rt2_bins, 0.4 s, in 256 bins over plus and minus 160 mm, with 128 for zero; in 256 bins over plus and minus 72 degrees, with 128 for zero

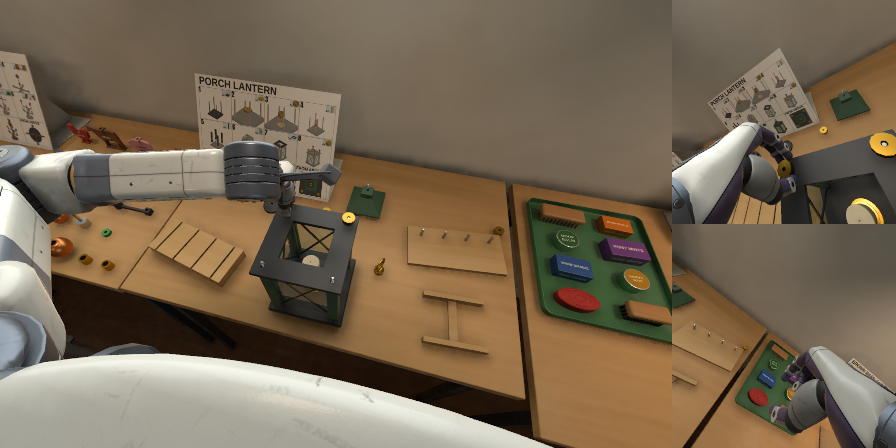R 417 -409 1105, 0 0 -100, 100 -2 0, 22, tips 15 21 124, 15 73 125, 6 43 74, -10 40 66, -21 40 59. L 463 201 984, -1 0 -100, -96 -29 0, 21, tips 16 -28 124, 23 -64 125, 7 -64 125, -10 -40 66, -22 -39 60. Base. Head 14 55. Camera 122 15 1454, 56 14 -82, 24 -97 0

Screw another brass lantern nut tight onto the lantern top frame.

0 128 128 128 128 128 128 196 128 128 128 128 128 128 128 128 128 128 128 128 128 128 128 127 128 128 128 128 53 248 129 118 125 127 135 126 127 134 126 128 128 125 129 128 125 128 128 128 128 128
